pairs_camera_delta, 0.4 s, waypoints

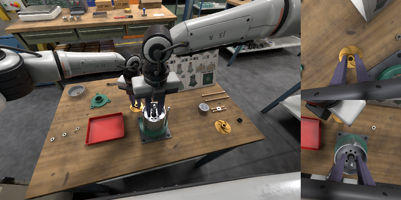R 14 47 442, 0 64 77, 98 -16 14, 30. L -74 24 604, -1 63 77, 95 24 -19, 21. Base. Head -7 50. Camera 502, 0 -64 -77

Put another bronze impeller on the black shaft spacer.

R: position x=+5 y=-39 z=-45 rotation rx=+0.1 ry=+0.1 rz=+0.3 | L: position x=+0 y=-21 z=-27 grip=-2 | base forward=+0 left=+0 turn_left=+0.0
